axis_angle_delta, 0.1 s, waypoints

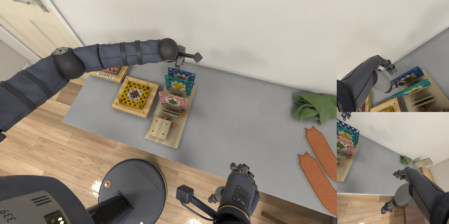R 432 -264 307, 0 0 -100, 100 0 0, 96, tips 15 -12 123, 21 106 124, 4 106 125, -13 107 122, -28 104 102. L 724 150 199, -2 -2 -100, -91 -42 3, 22, tips 15 -28 124, 24 -65 125, 6 -66 125, -10 -40 66, -22 -39 59. Base. Camera 368 -139 794, 23 27 -93, 67 -74 -5

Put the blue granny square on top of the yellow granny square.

right position: 0.0 0.0 0.0
left position: 0.9 -0.8 -0.7; rotation: 0.49 -0.48 -0.73 2.1; gripper: 2.3; thumb: 0.0 0.0 0.0; index: 0.0 0.0 0.0; middle: 0.0 0.0 0.0; ring: 0.0 0.0 0.0; little: 0.0 0.0 0.0
base: 0.1 0.0 0.0
